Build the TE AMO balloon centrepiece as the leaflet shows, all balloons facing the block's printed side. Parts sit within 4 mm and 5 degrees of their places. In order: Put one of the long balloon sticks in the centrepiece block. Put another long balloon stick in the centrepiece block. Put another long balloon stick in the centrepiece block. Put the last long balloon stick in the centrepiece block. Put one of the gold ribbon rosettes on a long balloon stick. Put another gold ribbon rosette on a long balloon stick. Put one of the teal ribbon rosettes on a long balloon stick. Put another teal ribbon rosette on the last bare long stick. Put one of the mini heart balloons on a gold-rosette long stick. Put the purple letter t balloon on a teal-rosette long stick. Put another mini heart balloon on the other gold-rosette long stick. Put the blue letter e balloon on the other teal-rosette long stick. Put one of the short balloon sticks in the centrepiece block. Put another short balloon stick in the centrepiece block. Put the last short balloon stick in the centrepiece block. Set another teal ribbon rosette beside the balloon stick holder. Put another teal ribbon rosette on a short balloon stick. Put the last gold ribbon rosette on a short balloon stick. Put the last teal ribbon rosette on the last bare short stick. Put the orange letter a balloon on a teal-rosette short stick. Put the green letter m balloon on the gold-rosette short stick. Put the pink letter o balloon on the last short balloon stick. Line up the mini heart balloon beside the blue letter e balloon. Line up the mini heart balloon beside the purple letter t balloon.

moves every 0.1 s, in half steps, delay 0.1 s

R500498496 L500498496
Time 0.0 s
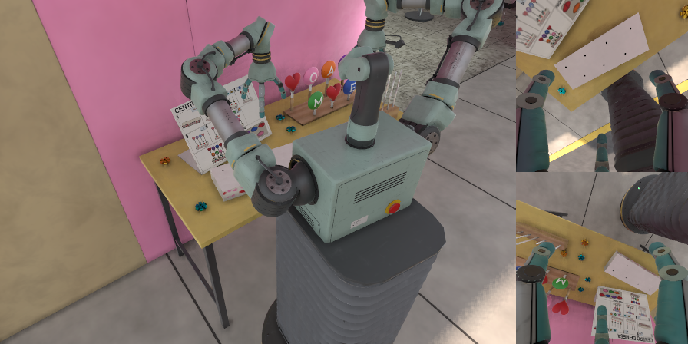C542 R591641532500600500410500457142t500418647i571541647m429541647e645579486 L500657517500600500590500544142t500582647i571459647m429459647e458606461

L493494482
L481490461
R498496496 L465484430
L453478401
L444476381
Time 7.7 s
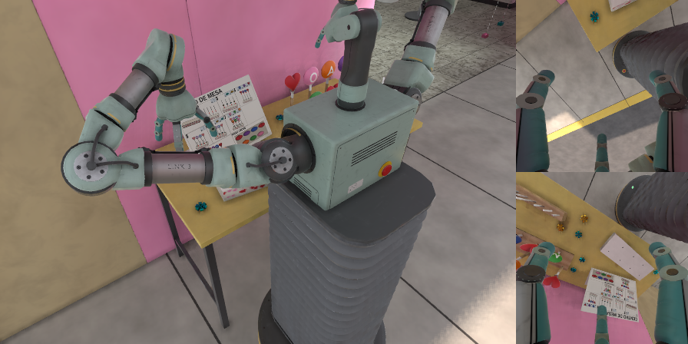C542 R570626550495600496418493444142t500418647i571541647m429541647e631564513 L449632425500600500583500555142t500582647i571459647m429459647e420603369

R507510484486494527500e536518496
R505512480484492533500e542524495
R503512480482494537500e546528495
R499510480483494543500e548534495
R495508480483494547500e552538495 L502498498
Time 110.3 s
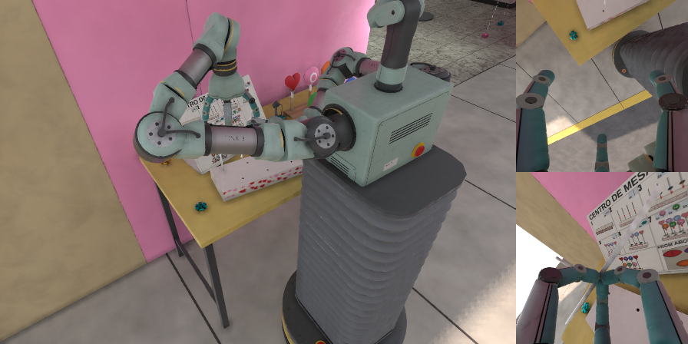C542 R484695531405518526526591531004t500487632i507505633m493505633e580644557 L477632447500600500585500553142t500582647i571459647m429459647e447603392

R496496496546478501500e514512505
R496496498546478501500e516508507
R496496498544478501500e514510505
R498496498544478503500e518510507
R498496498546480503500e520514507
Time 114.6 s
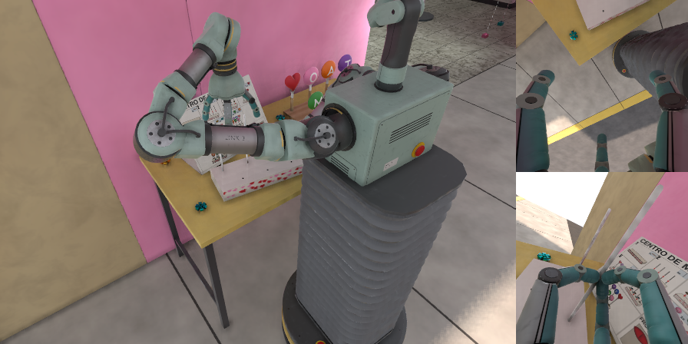C542 R481706529401500484484500599004t500487632i507505633m493505633e589660557 L477632447500600500585500553142t500582647i571459647m429459647e447603392

R502532502
R502520500
R502510498500500500500
hold
hold
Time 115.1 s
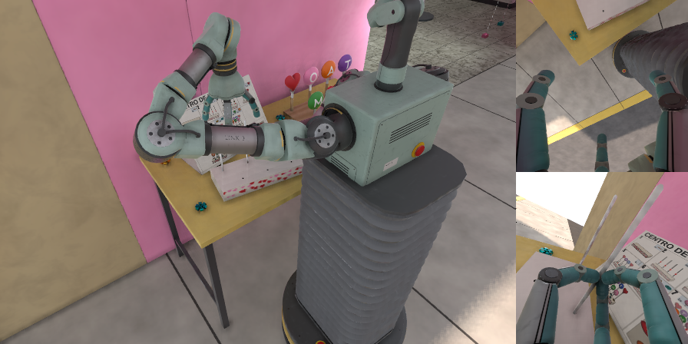C542 R481712529401500483483501599004t500487632i507505633m493505633e588664555 L477632447500600500585500553142t500582647i571459647m429459647e447603392

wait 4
Rt500503498i497498497m503498497
Rt500497500i504502499m496502499
Rt500490500i512506500m488506500
Rt500488501i515508500m486507500
R504496500m488506501
Rt500496500
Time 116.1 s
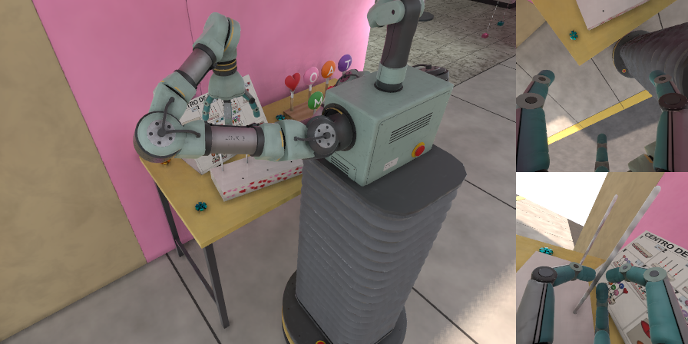C542 R481712529401500483483501599022t500479633i515509632m484509632e588664554 L477632447500600500585500553142t500582647i571459647m429459647e447603392

hold
hold
hold
hold
R514496501
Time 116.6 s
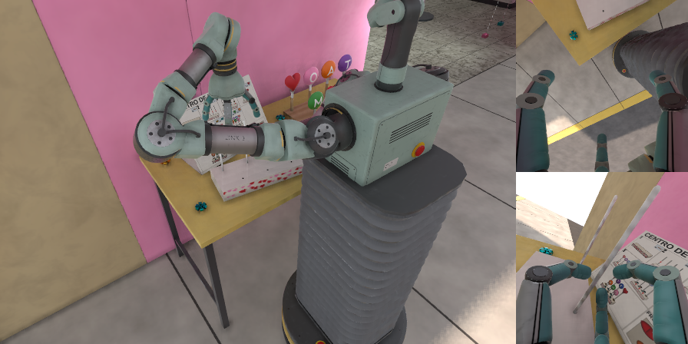C542 R481712529401500483483501599034t500475633i522513632m478512633e588664555 L477632447500600500585500553142t500582647i571459647m429459647e447603392

R534496506
R555496508
R565498510e557504520
R557498506e553508515
R538498504
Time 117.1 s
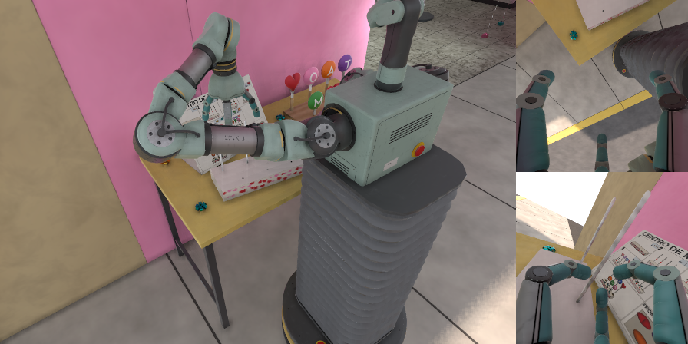C542 R488712530401500484484501599035t500475633i522513632m478512633e594664557 L477632447500600500585500553142t500582647i571459647m429459647e447603392

hold
hold
hold
hold
R504486500
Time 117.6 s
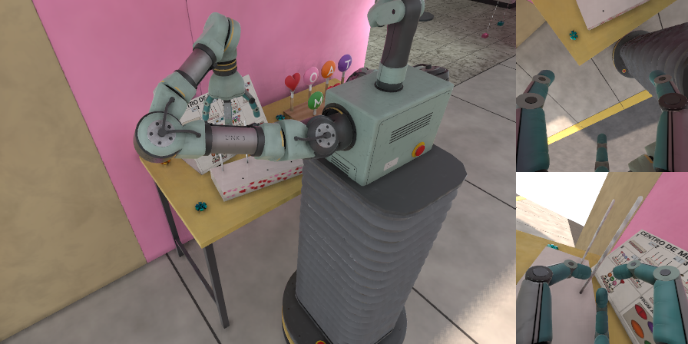C542 R492712530401500483483501599035t500475633i522513632m478512633e599665558 L477632447500600500585500553142t500582647i571459647m429459647e447603392

R504478500
R502470500
R502470500
R502476500
hold
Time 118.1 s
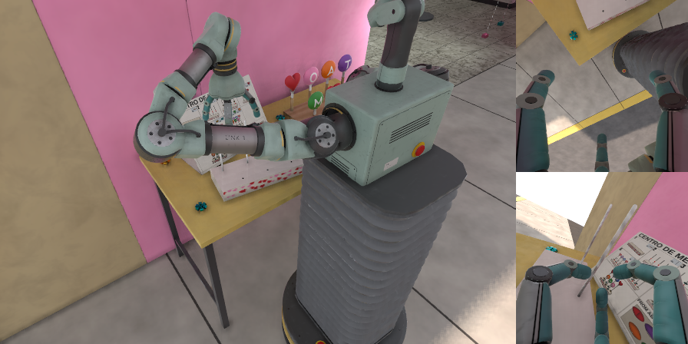C542 R492708531401500484484501599035t500475633i522513632m478512633e600662560 L477632447500600500585500553142t500582647i571459647m429459647e447603392

hold
R502496498
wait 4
Rt500493506i506503506m495503506
Rt500477514i521512515m479512514
Rt500462515i533519515m467519515
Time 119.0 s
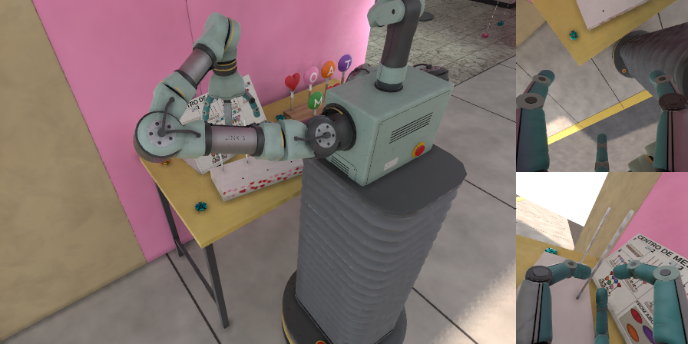C542 R492707531401500483483501599037t500474634i523513634m477513634e600661560 L477632447500600500585500553142t500582647i571459647m429459647e447603392

Rt500454508i538522508m461523508
Rt500468501
Rt500480498i518511498m482511498
Rt500492498
Ri505503499
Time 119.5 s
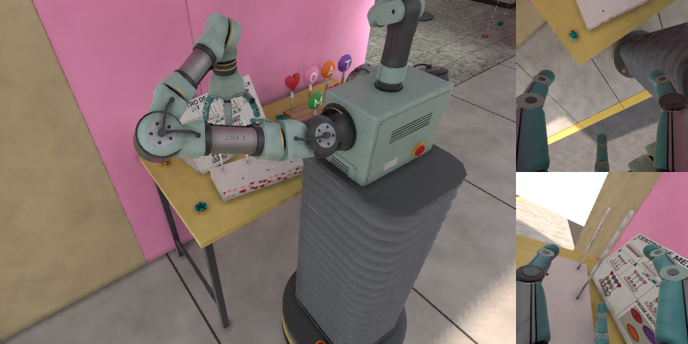C542 R492707531401500483483501599138t500422648i566538648m433539648e600661560 L477632447500600500585500553142t500582647i571459647m429459647e447603392

hold
R502494500
R502476500
R500452500
R500422500
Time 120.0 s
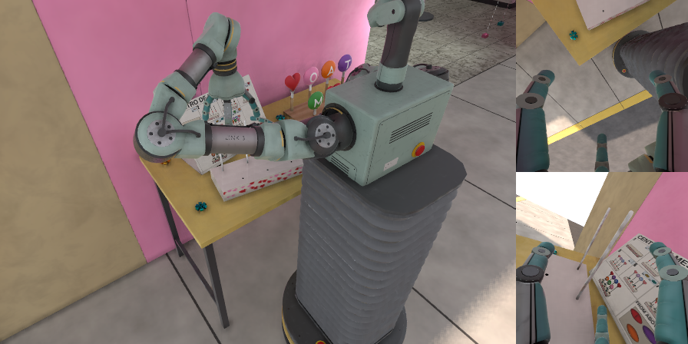C542 R492706531401500483483501599142t500418646i571541647m429541647e600661560 L477632447500600500585500553142t500582647i571459647m429459647e447603392

R502398500e510432525
R504386500e514420527
R506382498e510416523
R506396498
R506416498
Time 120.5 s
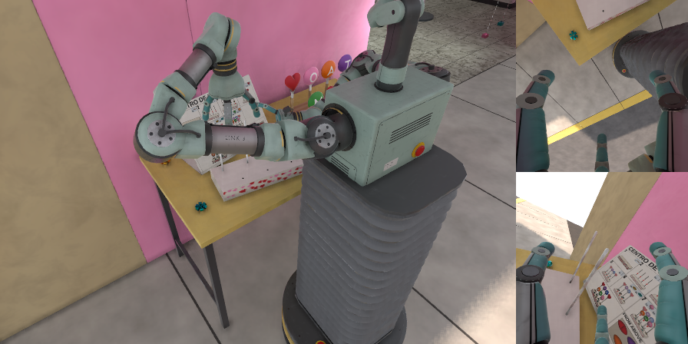C542 R492686531401500484484501599142t500418646i571541647m429541647e603645565 L477632447500600500585500553142t500582647i571459647m429459647e447603392

R504446498
hold
R502486500
hold
hold
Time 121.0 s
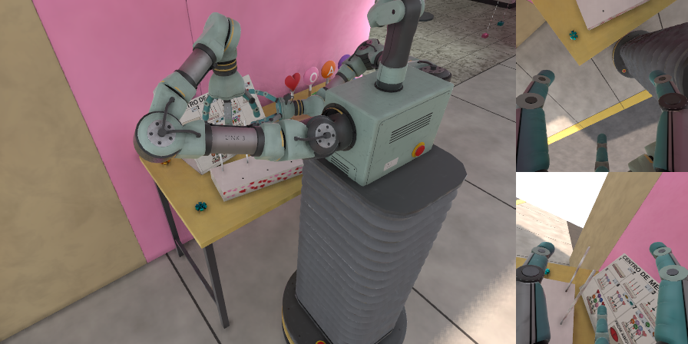C542 R492677531401500484484501599142t500418646i571541647m429541647e604640566 L477632447500600500585500553142t500582647i571459647m429459647e447603392

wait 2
R502498502498502500500
R500496506494504498500
R499494514490506497500
R497492520486508497500e498496500
R496490528480512495500e496490500
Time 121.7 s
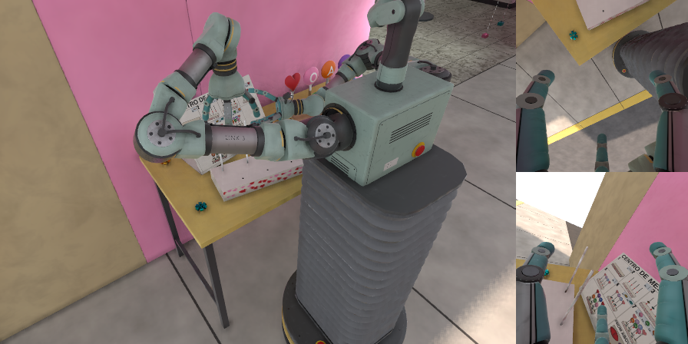C542 R491677532401500485485504599142t500418646i571541647m429541647e604640566 L477632447500600500585500553142t500582647i571459647m429459647e447603392

R494490534476516496500e494488500
R491488541470518494500e494486500
R491488549463522492500e496488500
R492486555459524493500e496488500
R492488561453528493500e496488500
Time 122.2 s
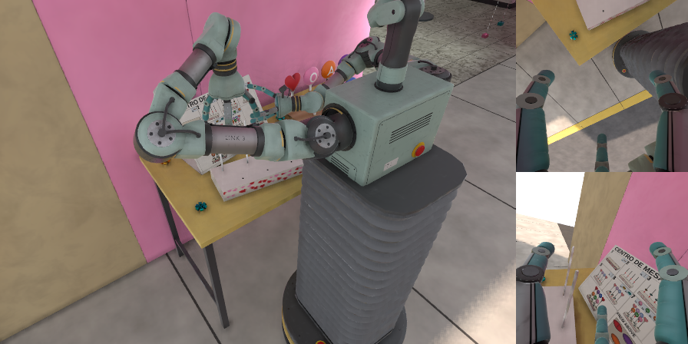C542 R490675539400502495496522597142t500418646i571541647m429541647e604638567 L477632447500600500585500553142t500582647i571459647m429459647e447603392

R494488567449530493500e496486500
R497488570445534494500e496484500
R499490574441536494500e496482500
R503492576437538494500e496478500
R507494578436542496500e496478500
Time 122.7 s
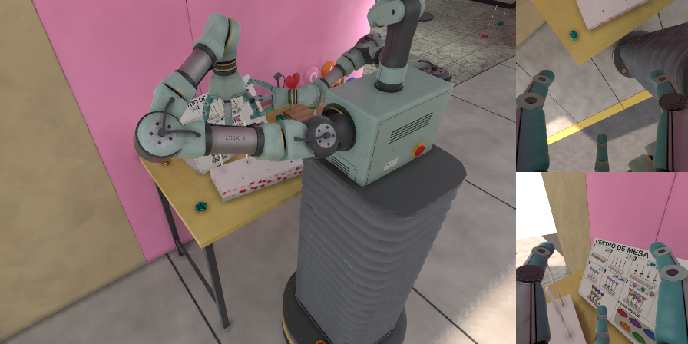C542 R488674554401509515517555582142t500418646i571541647m429541647e604634567 L477632447500600500585500553142t500582647i571459647m429459647e447603392

R511496577432544498500e496476500
R515498577430548499500e496476500
R519502573426550501500e494474500
R525504569424552501500e496472500 Le500498504
R530506562424554503500e496472498
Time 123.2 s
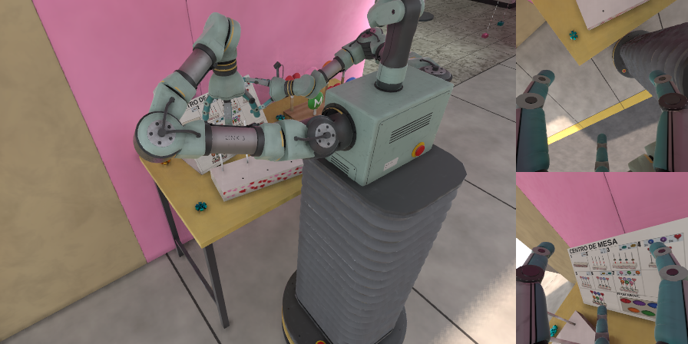C542 R490674571410523537537585538142t500418646i571541647m429541647e604630567 L477632447500600500585500553142t500582647i571459647m429459647e447603392

R534508556422556503500e496468498
R539512548422558505500e496472498
R545514541422560505500e498470498
R559516540422568507500e506468500
R581520547422576507500e516468501
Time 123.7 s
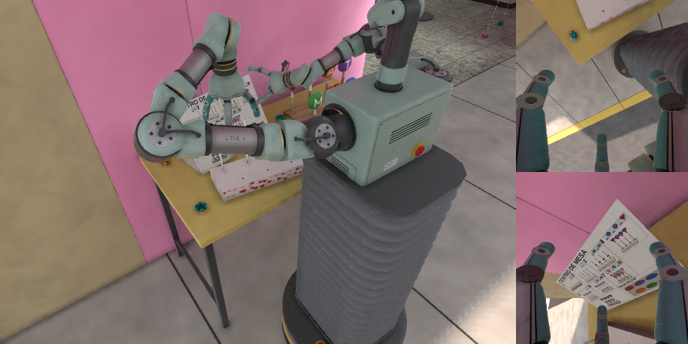C542 R497677582426545551536589473142t500418646i571541647m429541647e604624567 L477632447500600500585500553142t500582647i571459647m429459647e447603392

R604524551424586507500e524472502
R621526548428592507500e530468502
R631526538432596504500e534470502
R632524523436596504500
R631520509440596502500
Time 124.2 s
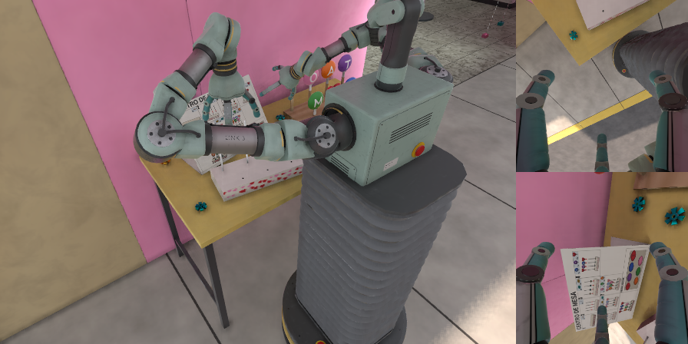C542 R518683592455570556497561421142t500418646i571541647m429541647e610617568 L477632447500600500585500553142t500582647i571459647m429459647e447603392

R626514496444594502500
R621510484448590499500e534478500
R615504474452588497500e534482500
R606500465456584495500e530480498
R598496464458584497500e530484498
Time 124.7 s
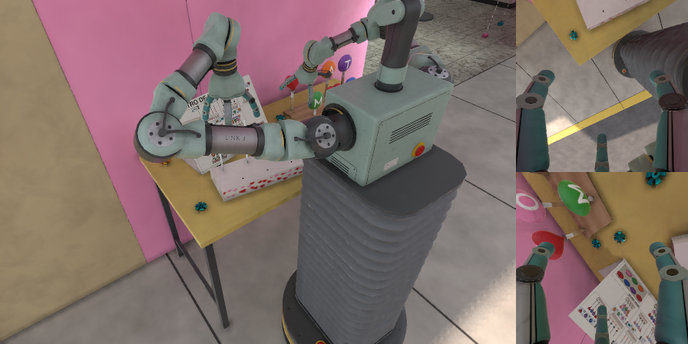C542 R544687591487589543442528423142t500418646i571541647m429541647e619612568 L477632447500600500585500553142t500582647i571459647m429459647e447603392

R584496468460586499500e526488498
R567498482464590504500e524494498
R548500497470590508500e520504501
R535502508477588512500e516508501
R525502514481584513500e514514503
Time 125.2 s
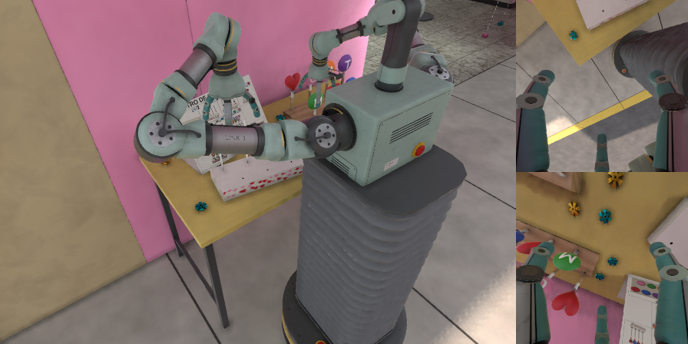C542 R560687585504598519407511466142t500418646i571541647m429541647e625609567 L477632447500600500585500553142t500582647i571459647m429459647e447603392

R521502517485578513500e514510501
R517502517487570511500e510510501
R515500517489562509500e508510501
R513498513490554507500e506510502
R511498511492544507500
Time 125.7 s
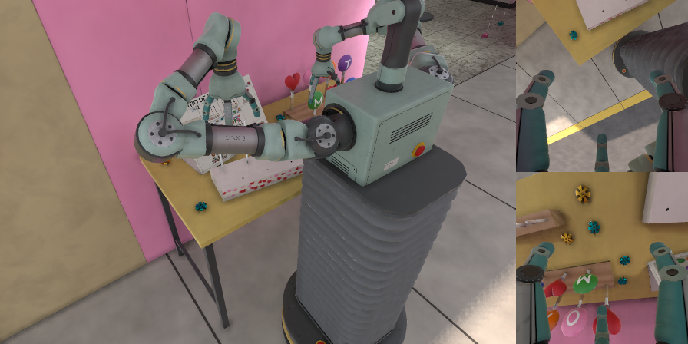C542 R564688588503600505402502519142t500418646i571541647m429541647e628611567 L477632447500600500585500553142t500582647i571459647m429459647e447603392

R509500509494536504500
R506500506494526504500
R504498504496518502500
hold
hold
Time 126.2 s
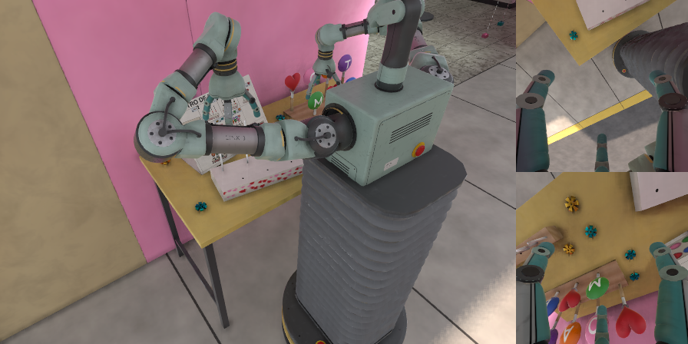C542 R565688590500600500410500543142t500418646i571541647m429541647e630612567 L477632447500600500585500553142t500582647i571459647m429459647e447603392

hold
hold
hold
R526494506
R553490515t500502500i499499500m501499500
R588484526t500506502i493496503m507496502
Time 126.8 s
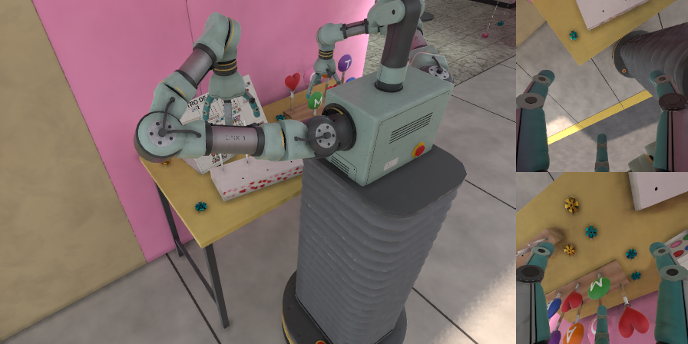C542 R567688591500600500410500544142t500418646i571541647m429541647e630612567 L477632447500600500585500553142t500582647i571459647m429459647e447603392

R610478533t500504500i497498500m502498499
R627474538t500510500i491495500m508495499
R633474539t500510499i493496498m507496498
R635472539t500509499i492495499m509495499
R637472539t500507500i492495500m510495500
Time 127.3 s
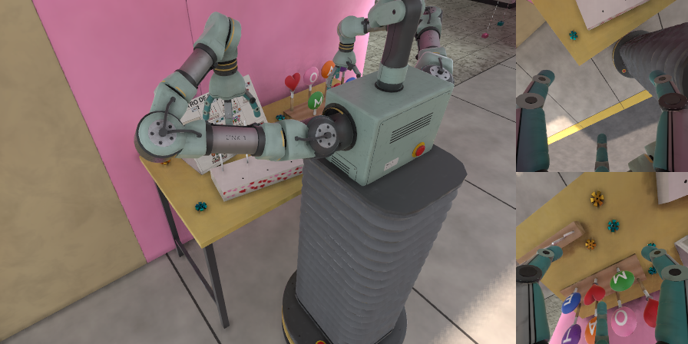C542 R589684598500600500410500544123t500431647i560535647m440535647e648612564 L478632447500600500585500553142t500582647i571459647m429459647e447603392

R637472539t500505500i490494500m511494500
R635472539t500506500i490494500m511494500
R635474541t500506500i491495500m510494500
R633474543t500507500i490494500m510494500
R633474543t500508500i490494500m510494500
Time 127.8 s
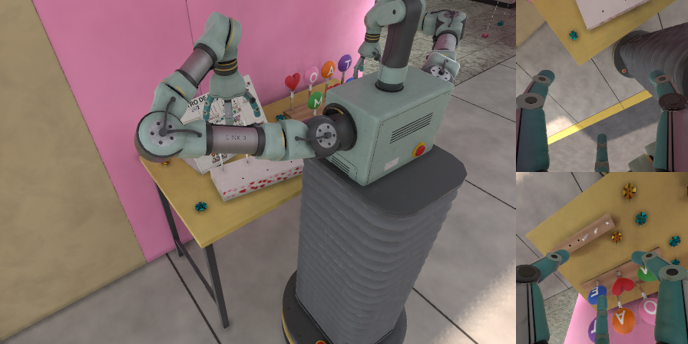C542 R620678607500600500410500544093t500441647i546526647m456526647e668615556 L478632447500600500585500553142t500582647i571459647m429459647e447603392

R633472541t500508500i490494500m510494500
R631470540t500509500i490494500m510494500
R627472538t500508500i489494500m510494500e521498487
R610476533t500511500i489494500m510494500
R588482526t500512500i489494500m510494500
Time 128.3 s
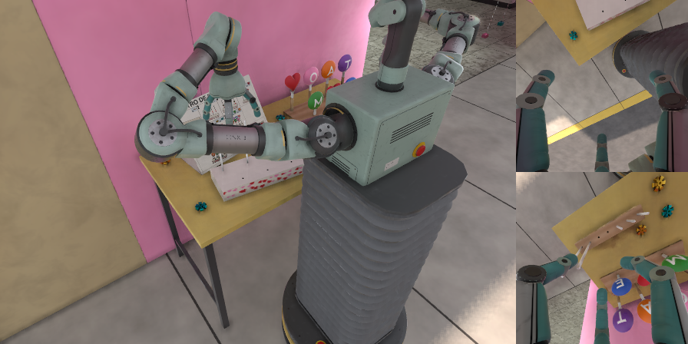C542 R644674615499600499410500544064t500453647i532519647m469518647e675617552 L478631447500600500585500553142t500582647i571459647m429459647e447603392

R555488514t500512500i489494500m510494500
Rt500512500i495497500m504497500
R510496499t500512500i495497500m505497500
Rt500512500
Rt500505498i489494496m510495497
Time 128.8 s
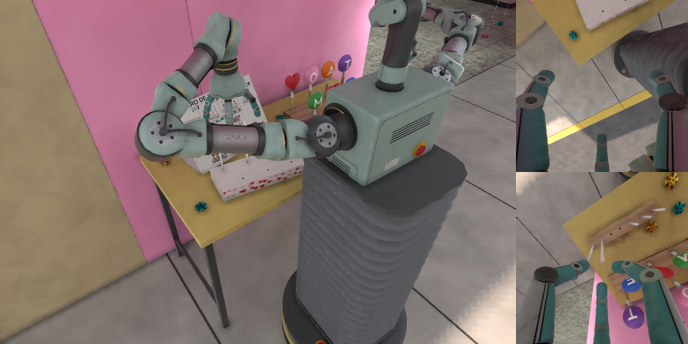C542 R653672617500600500410500544035t500472647i521512647m479512647e676616551 L478632447500600500585500553142t500582647i571459647m429459647e447603392

Rt500503500i499499500m501500500
Rt500502500
Ri504502501
R496496496
hold
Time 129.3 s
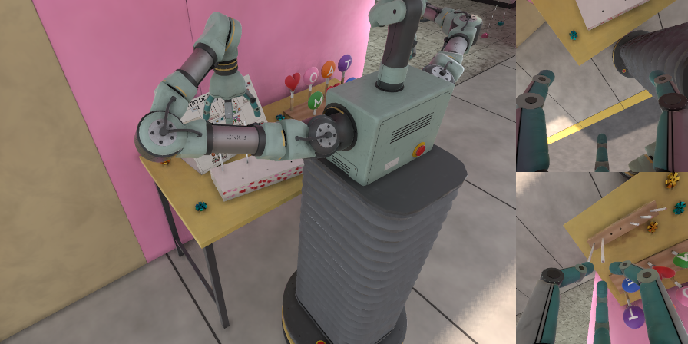C542 R653672617500600500410500544028t500478646i519511647m481511647e676616551 L478631447500600500585500553142t500582647i571459647m429459647e447603392

hold
hold
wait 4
R500516496
R500534496
R502556494
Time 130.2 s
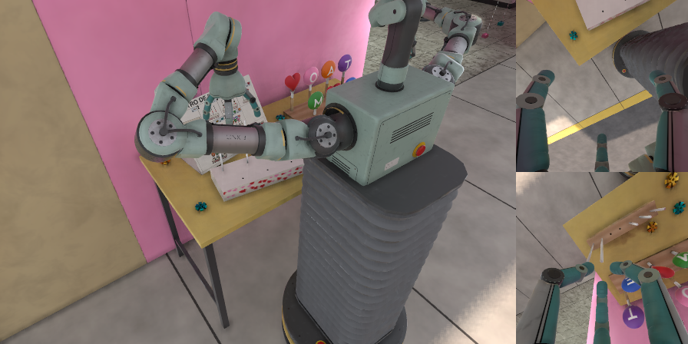C542 R652673617500600500410500544028t500478646i519511646m481511647e676616551 L478631447500600500585500553142t500582647i571459647m429459647e447603392

R502566496
R502574496
R500576496
R500570496
R500562498
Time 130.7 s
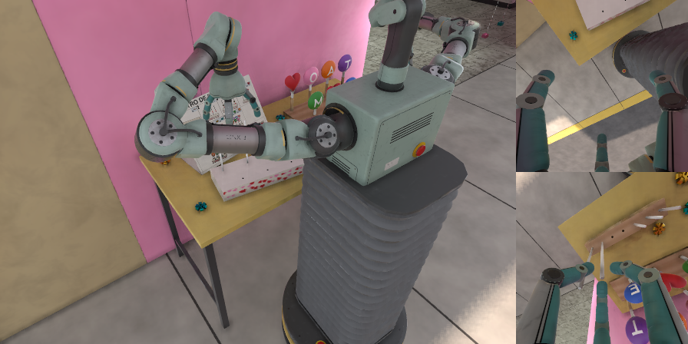C542 R653686617500600500410500544028t500478646i519511646m481511647e677622551 L478631447500600500585500553142t500582647i571459647m429459647e447603392

R502540498
hold
R500504498
Rt500504500i497498500m504498500
Rt500505500i496498500m504497500
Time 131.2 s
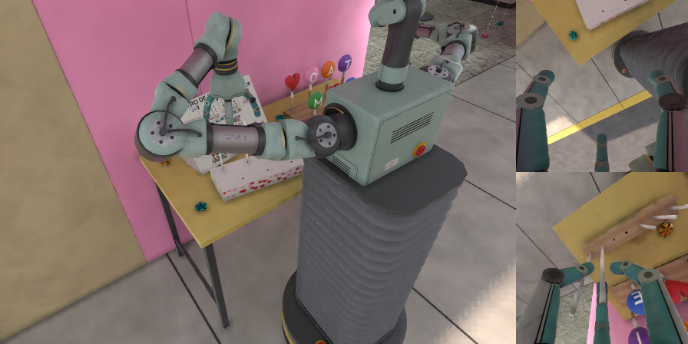C542 R653695617500600500410500544028t500478646i519511646m481511647e676625551 L478631447500600500585500553142t500582647i571459647m429459647e447603392

Rm505497500
Rt500505500i496498500m505497500
Rt500505500i496498500m505497500
Ri496498500m505497500
Rt500505500i496498500m505497500
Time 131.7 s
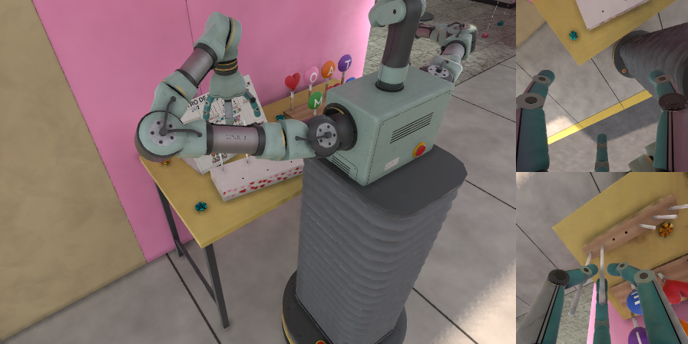C542 R653695617500600500410500544015t500485646i514508646m487507647e676625551 L478632447500600500585500553142t500582647i571459647m429459647e447603392

Rt500505500i496498500m505497500
Rt500505500i496497500m505497499
Rt500505500i496497500m505497499
Rt500501499i498498498m503498498
hold
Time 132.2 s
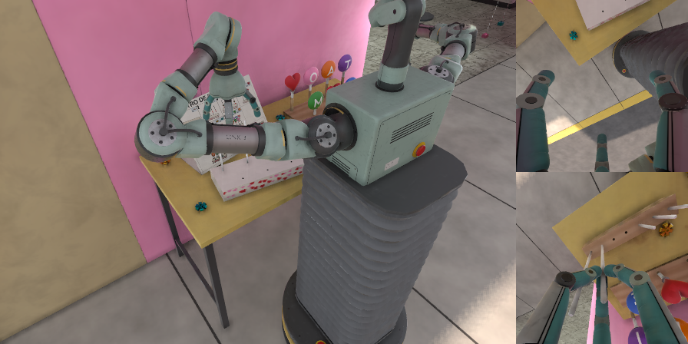C542 R653695617500600500410500544004t500491647i510506647m492504647e676625551 L478632447500600500585500553142t500582647i571459647m429459647e447603392

Ri498499498
Rt500502499m502499499
hold
hold
R500478496
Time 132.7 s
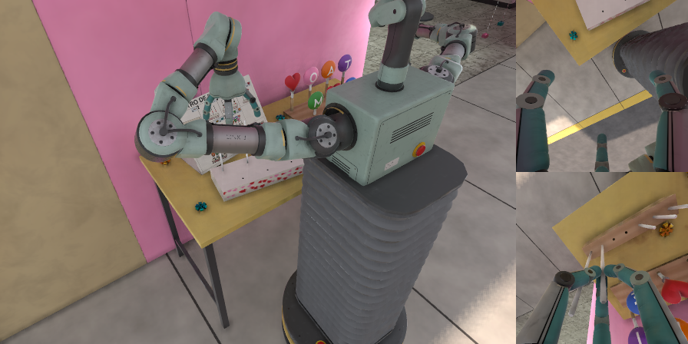C542 R653695617500600500410500544004t500490647i511506646m492504647e676625551 L478632447500600500585500553142t500582647i571459647m429459647e447603392

R500460496
R500436496
R500424496
R498412494e496466500
R493410490
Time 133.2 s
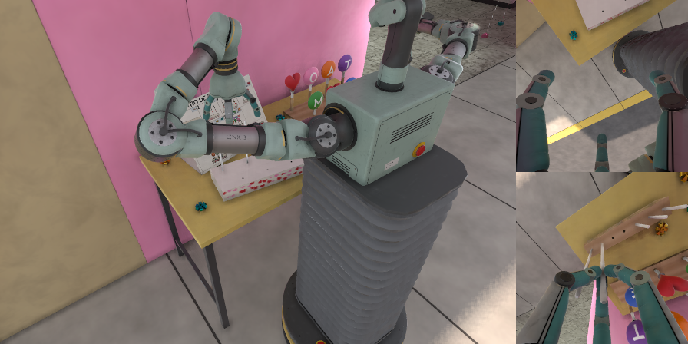C542 R652686617500600500410500544004t500491647i511506647m492504647e677621551 L478631447500600500585500553142t500582647i571459647m429459647e447603392

R483422485
R475440480
R477464481
hold
hold
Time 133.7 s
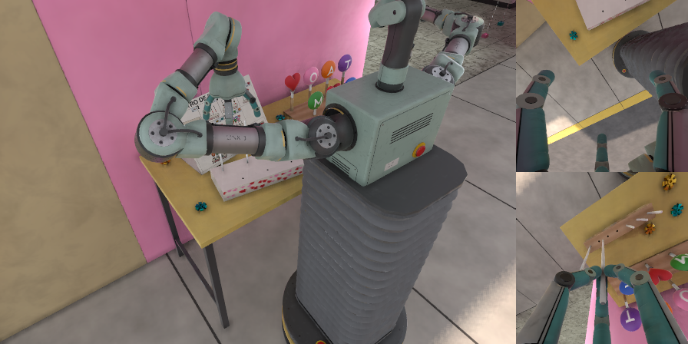C542 R649673614500600500410500544004t500491647i511506647m492504647e677617550 L478631447500600500585500553142t500582647i571459647m429459647e447603392

hold
hold
hold
hold
hold
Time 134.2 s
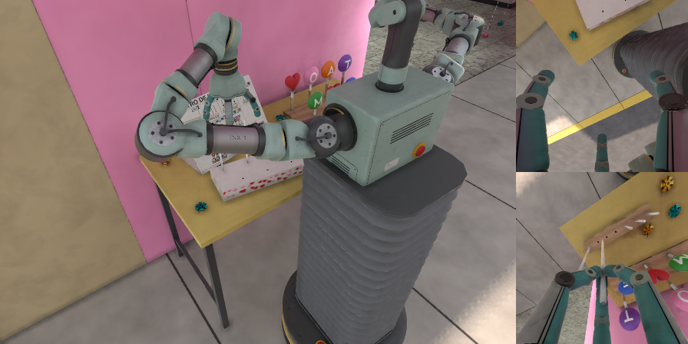C542 R649673614500600500410500544004t500491647i511506647m492504647e677617550 L478631447500600500585500553142t500582647i571459647m429459647e447603392

R490494475500498500500
R479490451500496500500
R459488423500494500500
R442488406500492500500
R423488395500492500500
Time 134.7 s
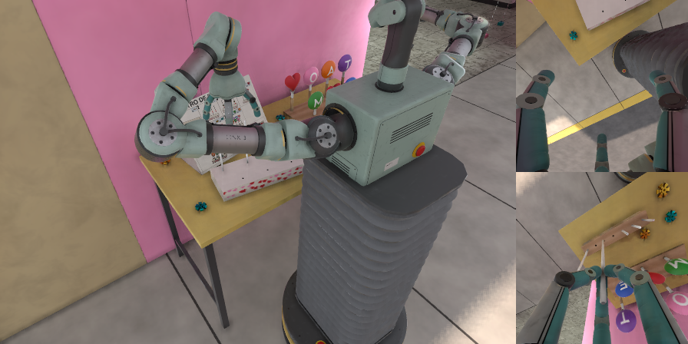C542 R646672609500600500409500542004t500491647i511506647m492504647e681617547 L478632447500600500585500553142t500582647i571459647m429459647e447603392

R409490394500490500500
R399490400498490500500
R392488407498490500500
R386490413498490500500e462466527
R384492417498492502500
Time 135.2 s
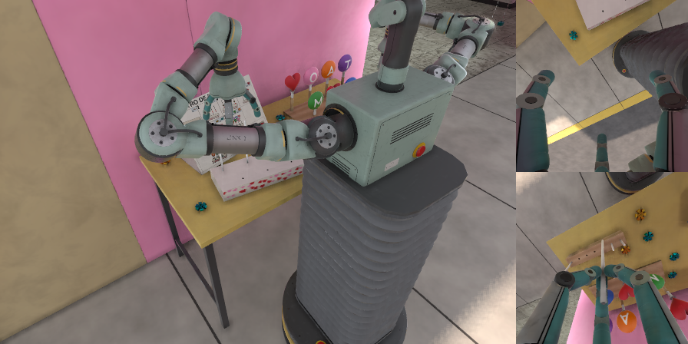C542 R627670589500600500407500536004t500491647i511506647m492504647e682617546 L478631447500600500585500553142t500582647i571459647m429459647e447603392

R383492423500492502500
R381490428500492502500
R381490432500492500500
R380492436498492500500
R378494438498492500500
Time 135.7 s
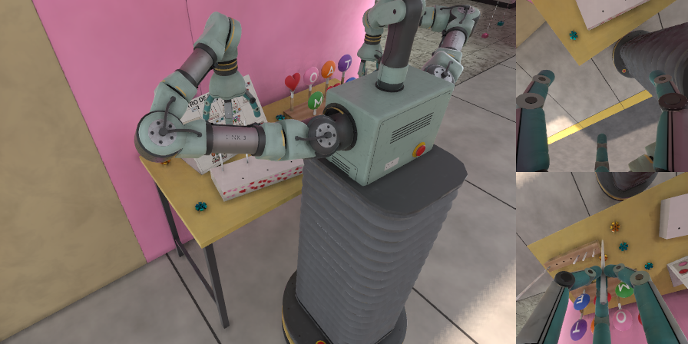C542 R603669574500600501405500531004t500491647i511506647m492504647e670608553 L478632447500600500585500553142t500582647i571459647m429459647e447603392

R374496440498492502500
R374498440500492502500
R374500442500492502500
R374500444500492502500
R374502446500492502500
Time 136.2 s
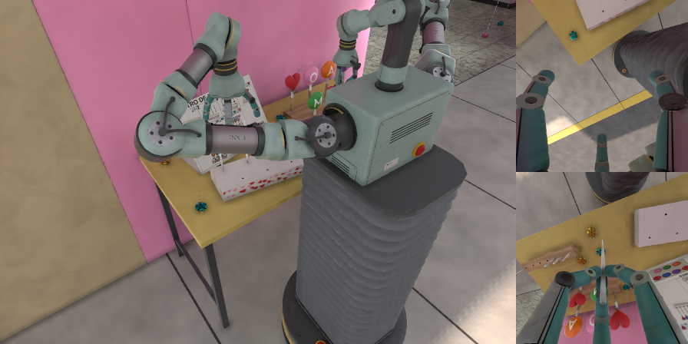C542 R577669563501600500403501526004t500491647i511506647m492504647e647601561 L477632447500600500585500553142t500582647i571459647m429459647e447603392

R374502448500492502500
R372502450500492502500
R373506452500492500500
R373510454500492500500
R371510456500490502500
